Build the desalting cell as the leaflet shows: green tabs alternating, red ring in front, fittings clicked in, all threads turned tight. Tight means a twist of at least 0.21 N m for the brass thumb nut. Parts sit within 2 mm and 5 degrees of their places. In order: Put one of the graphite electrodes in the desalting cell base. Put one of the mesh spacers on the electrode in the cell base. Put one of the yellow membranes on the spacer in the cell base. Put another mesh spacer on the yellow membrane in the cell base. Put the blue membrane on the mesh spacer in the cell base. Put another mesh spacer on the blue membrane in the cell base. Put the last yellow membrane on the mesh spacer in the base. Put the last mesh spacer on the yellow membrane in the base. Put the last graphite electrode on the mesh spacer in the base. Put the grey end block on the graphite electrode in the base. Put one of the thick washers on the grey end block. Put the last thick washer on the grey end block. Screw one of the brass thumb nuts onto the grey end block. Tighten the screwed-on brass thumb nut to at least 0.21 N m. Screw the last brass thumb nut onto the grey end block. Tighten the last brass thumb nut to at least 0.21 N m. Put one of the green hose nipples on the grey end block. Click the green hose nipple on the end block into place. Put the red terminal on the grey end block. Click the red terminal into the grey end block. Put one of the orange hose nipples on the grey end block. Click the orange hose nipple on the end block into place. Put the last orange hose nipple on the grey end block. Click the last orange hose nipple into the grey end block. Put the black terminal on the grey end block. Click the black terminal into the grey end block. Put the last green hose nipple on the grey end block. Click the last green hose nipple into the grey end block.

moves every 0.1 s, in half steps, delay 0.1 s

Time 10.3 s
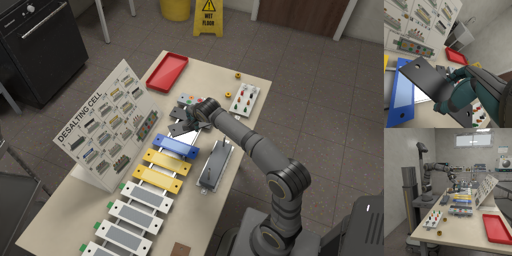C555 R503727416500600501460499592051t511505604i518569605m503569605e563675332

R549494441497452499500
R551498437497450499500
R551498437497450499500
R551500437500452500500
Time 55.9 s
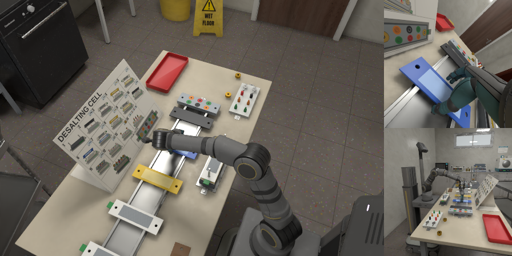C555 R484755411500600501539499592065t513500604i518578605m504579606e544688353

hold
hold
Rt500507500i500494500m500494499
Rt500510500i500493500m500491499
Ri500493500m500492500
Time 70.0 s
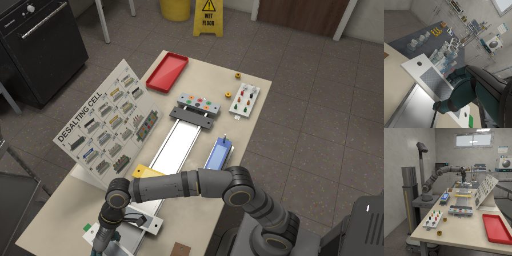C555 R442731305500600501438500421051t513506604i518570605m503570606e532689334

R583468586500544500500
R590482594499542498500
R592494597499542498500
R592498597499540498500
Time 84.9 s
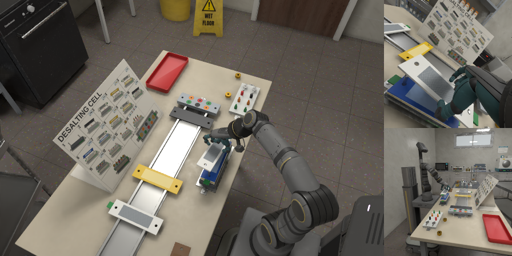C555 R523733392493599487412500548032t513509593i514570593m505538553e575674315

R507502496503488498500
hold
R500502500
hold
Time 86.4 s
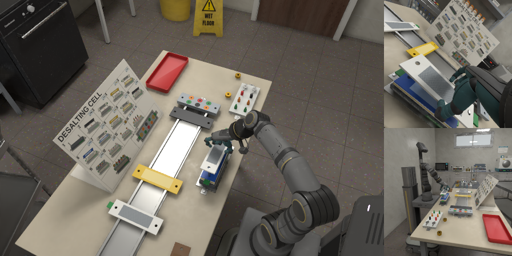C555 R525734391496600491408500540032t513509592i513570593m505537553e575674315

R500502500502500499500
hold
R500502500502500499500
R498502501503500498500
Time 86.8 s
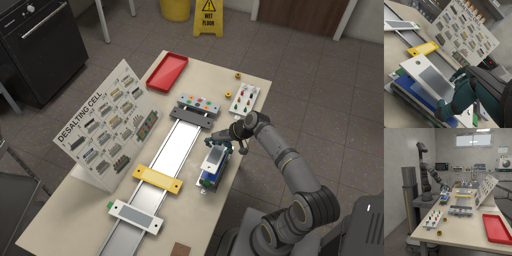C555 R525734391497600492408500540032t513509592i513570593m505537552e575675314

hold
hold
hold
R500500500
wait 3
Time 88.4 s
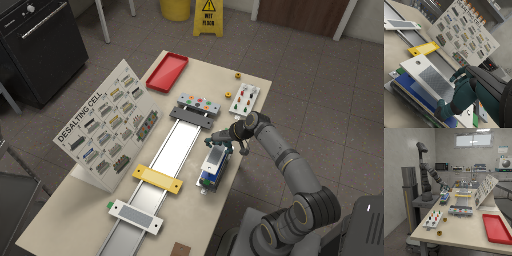C555 R525734391497600494407499538032t513509592i513570593m505537552e576675314

hold
hold
R498502501500498500500
R498504501502498499500
R498506501503498498500
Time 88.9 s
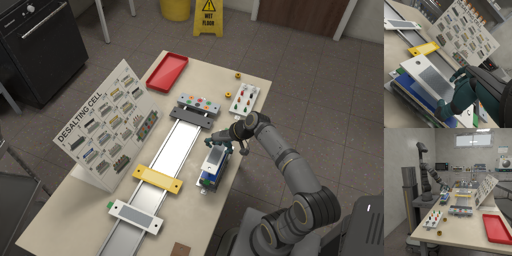C555 R525734391497600494407499537032t513509592i513570593m505537552e576675314

R500510500505500497500t499508499
R500516500
R500526500
R498534501
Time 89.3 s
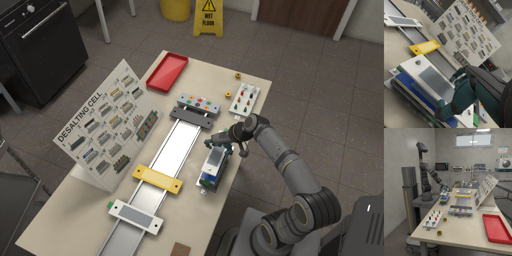C555 R525737391498600496407499537032t513509592i513570593m505537552e576675313

R498540501
R498540501
R501536502
R500526500
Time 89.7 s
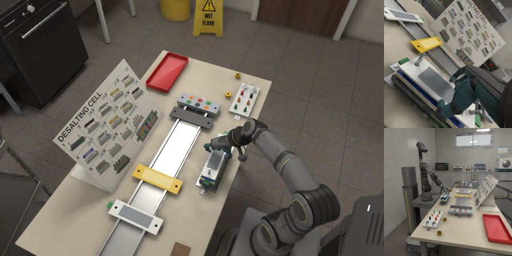C555 R525743391498600496407500537032t512509592i513570593m505537552e576674315

R498518501
R498510501
hold
hold
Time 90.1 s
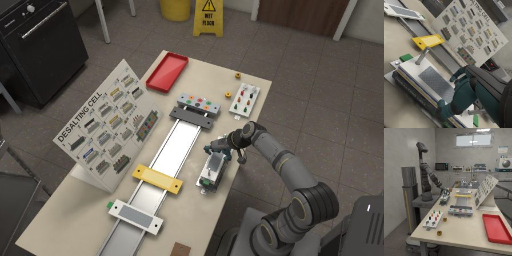C555 R525746391498600496407500537032t512509592i513570593m505537552e575674316

hold
Rt500504499i501496499
Rt501500500i500499500
Rt500499501i500501501
Rt502498503i500502503
Rt500496505i500504505m500500502
Rt500493508i500507508m500499505
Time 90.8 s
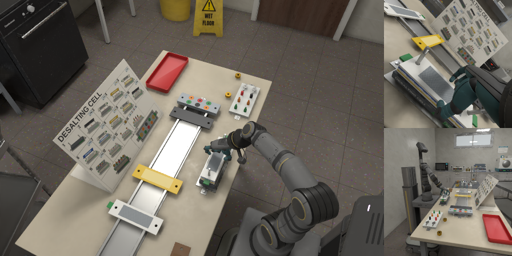C555 R525746391498600496407500537034t513507594i513571595m505537553e575674316

Ri500506506m500500505
Rm500500505
Rt499498501m500500505
Rt500499500
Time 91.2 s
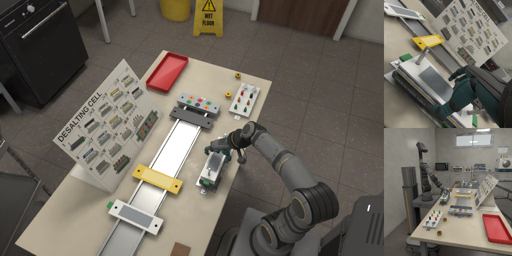C555 R525746391498600496407500537043t513501601i513578602m505537558e575674316

R500488500m500500503
R500464500
R498440501m500500501
R498426501
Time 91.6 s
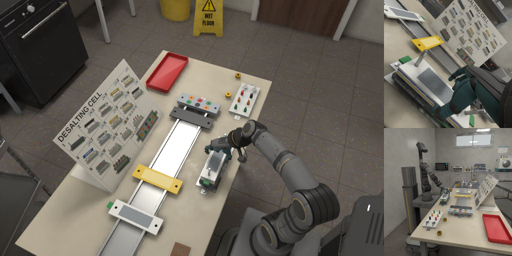C555 R525744391498600496407499537044t513500601i513578602m505537562e576674315

R498424501
R500430500
R501446502
R501470502
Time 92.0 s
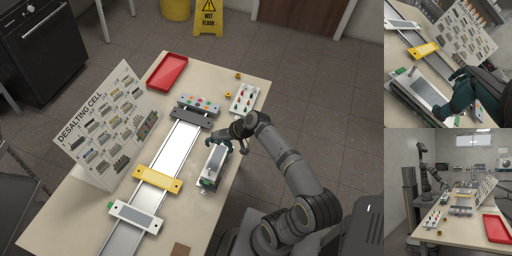C555 R525732391498600497407499537044t513500601i513578602m505537562e576675312

R499488503
hold
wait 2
Ri500501500
Rt500497502i501504502m500501510
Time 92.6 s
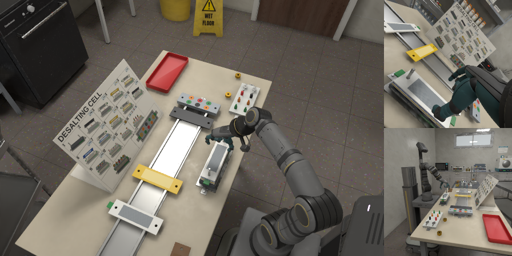C555 R525728391498600496407499537044t513500601i513578602m505537562e577675312

Rt500493503i503507503m499512529
Rt501491502i505509502m498537540
Rt500493501i504504501m499549532
Rt500496500i503503500m500538515
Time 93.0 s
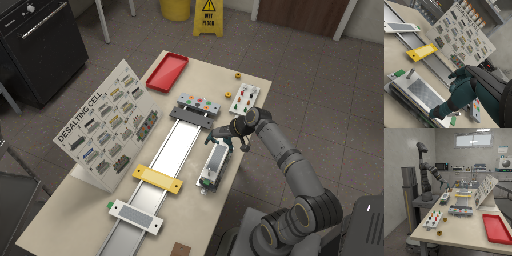C555 R525728391498600496407499537067t513492604i516588604m504556598e577675312

Ri501501500m500523502
hold
Rm500505500
R489492497500506500500t500505501i500495501m500495500
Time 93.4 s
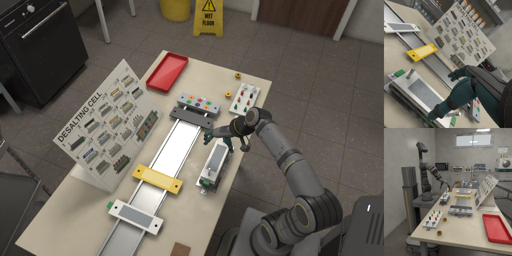C555 R525728391498600496407499537080t513490603i518589604m504588605e577675312

R470480492500516500500t500510501i500490501m500495500
R450476485499528498500t500508501i500494501
R433480481501538497500t500505500i500495500m500495500
R422490478501544497500m500495500e483506475
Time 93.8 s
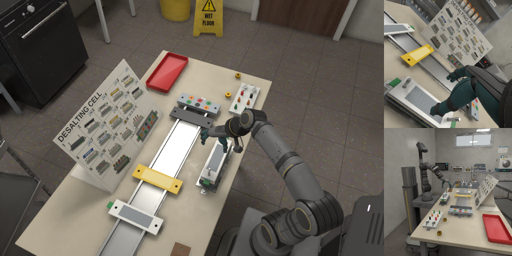C555 R520725389498600496412500547071t513498605i518581606m504584605e577675311

R417496477502548499500t499502500i500499500m500499500
R416498475500548500500t500509500i500496500m500498500
R416498475500548500500t499500500i500500499
R417500477500548500500t500499500i500500499
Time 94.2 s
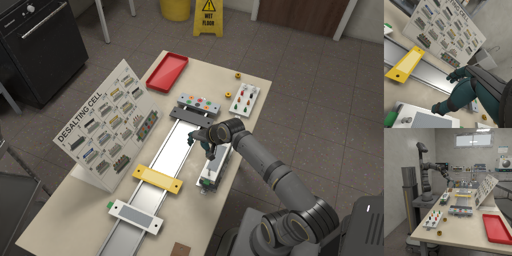C555 R506724385499600497428501569062t513503605i518577606m504580605e573676307

R417500477502548499500t500496500i500502500
R419502476502548499500
R419502476502548499500
R425506479500548500500
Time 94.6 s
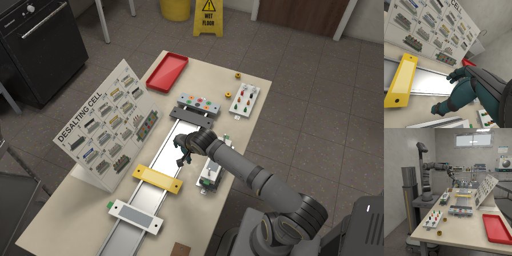C555 R493724381500600498447502585066t513500605i518579605m504579605e567676309

R433510481500544500500
R443510482501542502500e495500642
R445512486502542503500e487516663
R445516488502544503500e459532647
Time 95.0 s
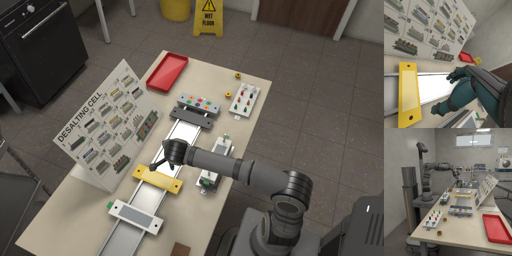C555 R482726378501600497472503596066t513500605i518579605m504579605e564675324

R447532489503548501500e430540606
R453544488503548498500e418542569
R463552489503548498500
R470558492502548499500
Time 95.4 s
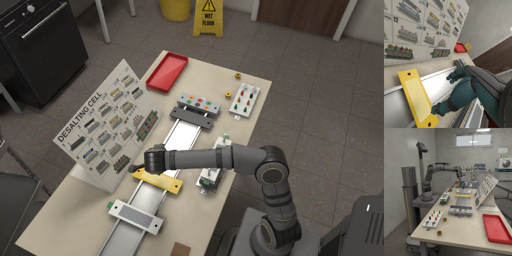C555 R472731375499600499503501600066t513500605i518579605m504579605e555681345

R478564494502548499500
R484568496502546499500
R492568498502538499500
R497560499501526502500
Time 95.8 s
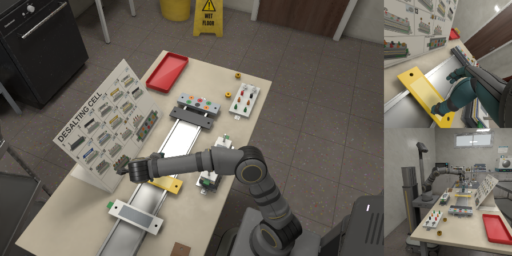C555 R469741374500600500528500596066t513500605i518579605m504579605e542688350

R500540500501514502500
hold
R501506502500502500500
hold
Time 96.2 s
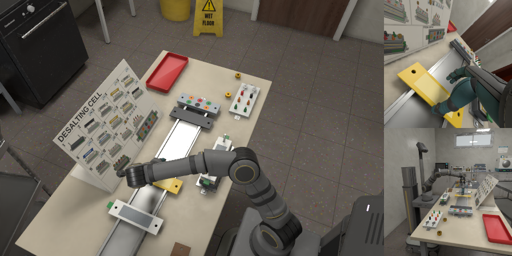C555 R468749374499600501539500592066t513500605i518579605m504579605e538691351

hold
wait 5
R503498501
hold
hold
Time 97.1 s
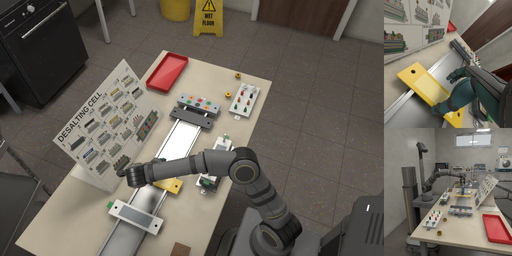C555 R468749374500600500540500592066t513500605i518579605m504579605e538691351

hold
R500510500
R500520500499500498500
R500528500e495512512
R500530500
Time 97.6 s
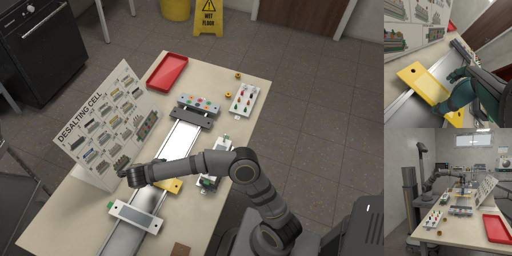C555 R468750374500600500540500592066t513500605i518579605m504579605e538691351

R501526502
R500522500
hold
hold
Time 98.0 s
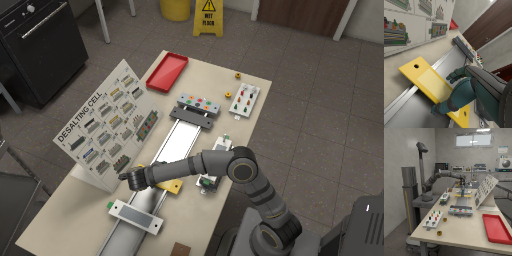C555 R469755374500600500540500592066t513500605i518579605m504579605e537693353

R499500503
hold
hold
Rt500505500i500495500m500494500
Rt500509500i500493500m500492500
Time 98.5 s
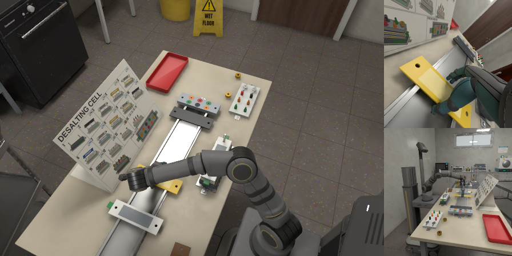C555 R468756374500600500540500592066t513500605i518579605m504579605e537693353

Rt500509500m500492500
Ri500495500
Rt500506500i500496500m500496500
Rt499508499i500494499m499494499
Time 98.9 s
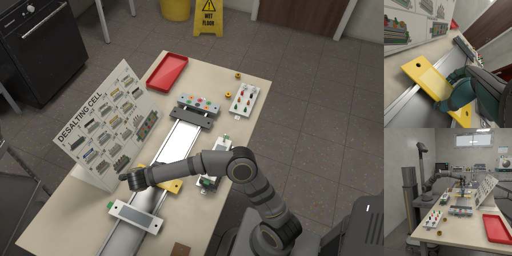C555 R468756374500600500540500592053t513506605i518572605m504572605e537693353

Ri500493499m499492499
Rt498508499i500491499m499491498
Ri500493500m500491499
Ri501495501m501492499
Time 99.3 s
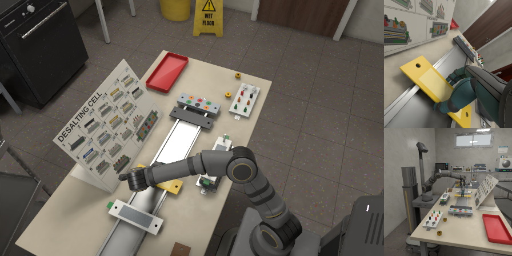C555 R468756374500600500540500592051t512505604i518570605m503570605e537693353

hold
hold
R500466500500494500500
R502436499500488500500
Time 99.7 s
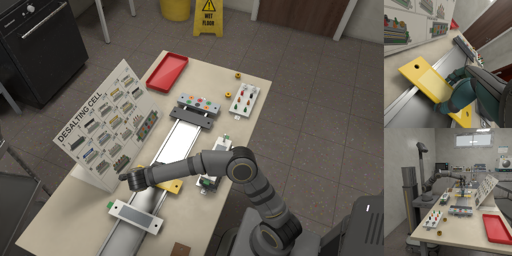C555 R468756374500600500539500592051t511504604i519569606m503569605e537693353

R505414501500476500500
R508416502500464500500
R515422505500456500500e560458483
R522430506500452500500e568458478
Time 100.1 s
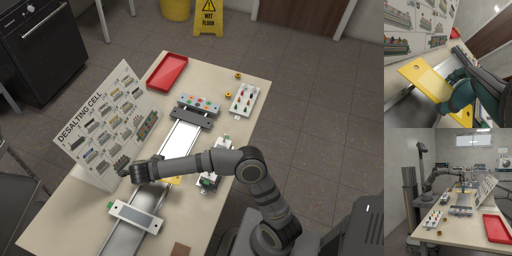C555 R469744374500600500528500596051t511504604i519569606m503569605e542688350

R531438510500452500500e576458472
R538446513500452500500
R546454515500452500500
R550462515497452499500
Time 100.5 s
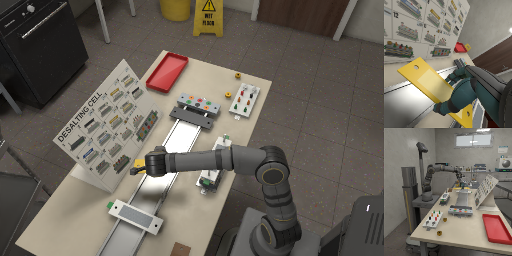C555 R474732376500600500496500600051t511504604i519569606m504569605e555681345

R551476512499458498500e536468340
R546488515499464498500
R542490517502468499500
R552486521501464502500
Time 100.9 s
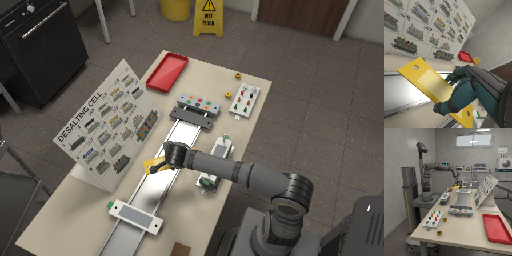C555 R482728377501600499473501596051t511504604i519569606m504569605e563675322

R567486523501458502500
R580490525500454500500
R585494527500452500500
R586498528500452500500
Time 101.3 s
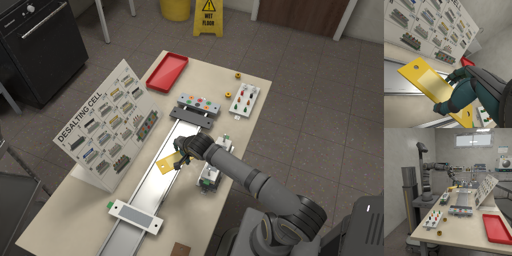C555 R495726381500600500448500586051t511504604i519569606m504569605e567676308

R586500528500452500500
R586500528499452498500
R586502528499450498500
R583504528499450498500
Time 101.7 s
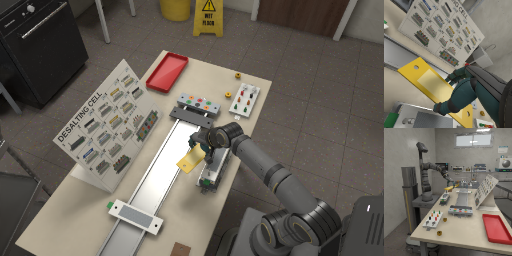C555 R510726386500600500426500568051t511504604i519569606m504569605e574676306

R580508525500452500500
R561518520500460500500
R540526513500468500500
R518526508499480498500
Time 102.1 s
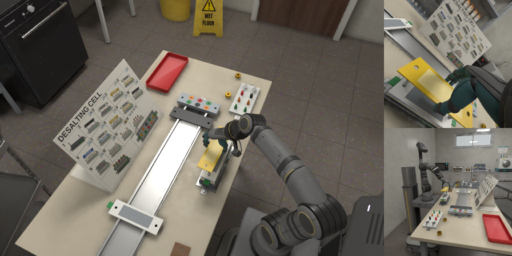C555 R522728390499600500411500545051t511504604i519569606m504569605e578676309

hold
hold
hold
hold
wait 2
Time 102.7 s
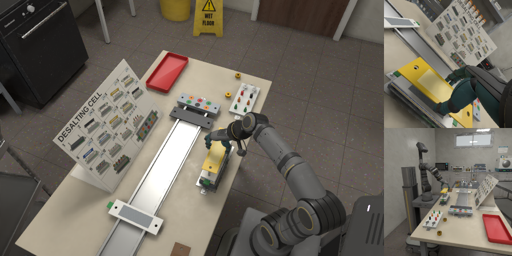C555 R524730390500600499408500540051t511504604i519569606m504569605e578675311

hold
R498504501498502504500
R500508500496506505500
R500512500
R501510502497504502500
R499508503
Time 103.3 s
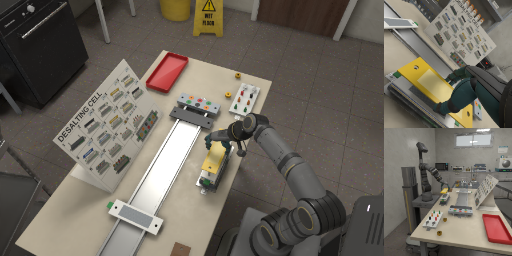C555 R524731390498600498409499541051t511504604i519569606m504569605e578675311

R497506502
hold
R499502498
hold
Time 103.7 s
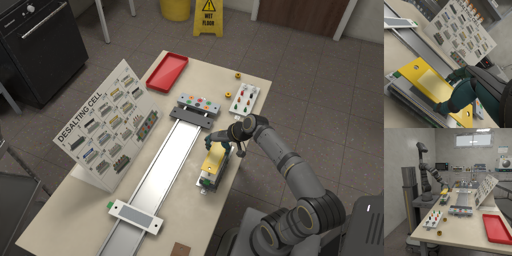C555 R524733390498600497409499542051t511504604i519569606m504569605e578675311

R503500501
R502502503
R500502504
hold
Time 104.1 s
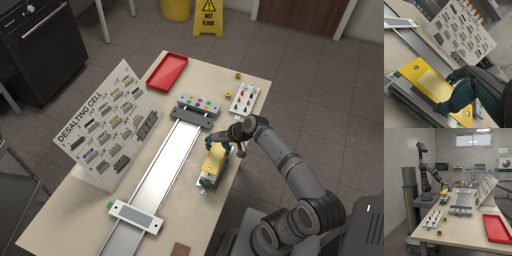C555 R524733390498600497409499542051t511504604i519569606m504569605e578675311

R498500501
hold
hold
R498500501
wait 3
R498518501
R498534501
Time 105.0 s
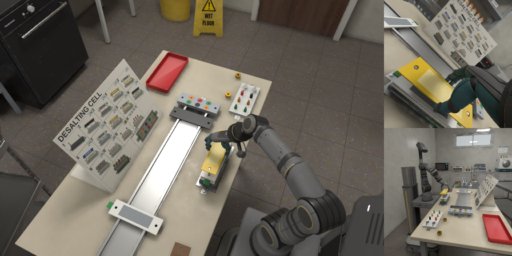C555 R524733390498600497409499542051t511504604i519569606m504569605e578675311

R498548501
R500550500
R500542500
R500530500
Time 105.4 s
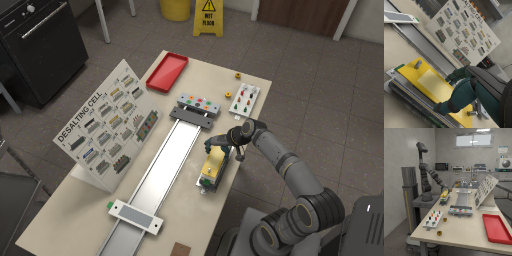C555 R524740390498600497409499542051t511504604i519569606m504569605e578675313

R499516503
hold
hold
hold
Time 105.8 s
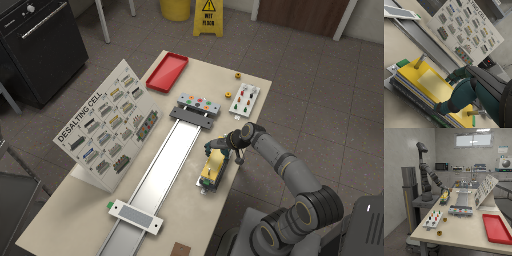C555 R524744390498600497409499542051t511504604i519569606m504569605e577675314

Rt501507500i499501500m500501500
R498494501t500502500i500501500
R497468499500506500500t500499500
R496438498500514500500t500498500i501500500
R484420489499528498500t500498500i500501500m500501500e500508453
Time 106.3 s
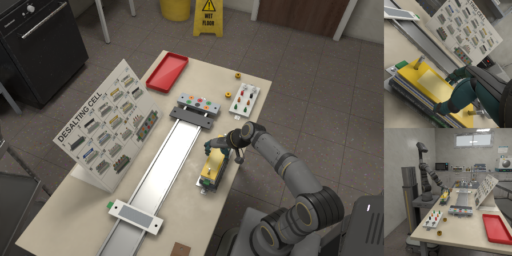C555 R524741390498600497410499544054t511503604i519570606m504571605e578675313

R468422477499538498500t500497500i500502500m500502500
R445442461501544497500t501495500i500507500m500507500
R425464447501546497500t501497501i500508500m500507500
R410482434499548498500i499506500
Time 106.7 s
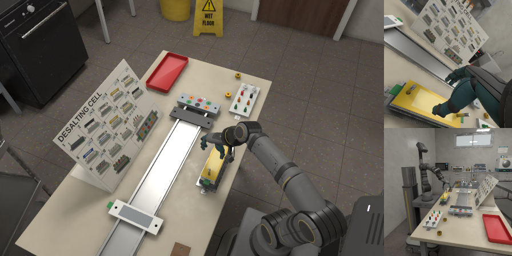C555 R518729386498600498422500562062t511500604i519575606m503575605e578677305

R400494429500548500500t501501501
R395498424500548500500t501501500m500501500e455516459
R395500424500548500500
R394502423500548500500
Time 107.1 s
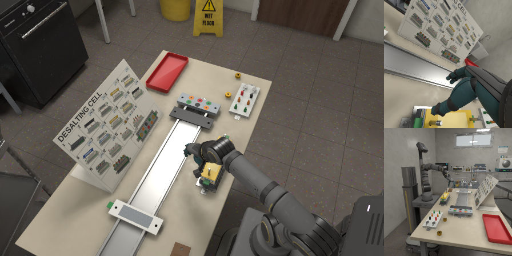C555 R503727375499600498440501580066t512499605i518579606m503578605e573679297

R394502423500548500500
R394500423500548500500e420524478
R395500424500548500500e407532476
R395502424500548500500e398544476
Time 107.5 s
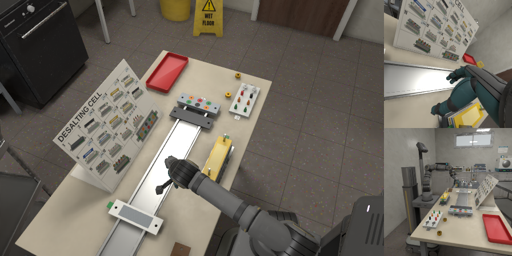C555 R485727361499600499465501594066t512500605i518579606m503578605e561682293

R395506424500546500500e392554482
R402512428500546500500
R410522434500546500500i500500499
R423536443500548500500
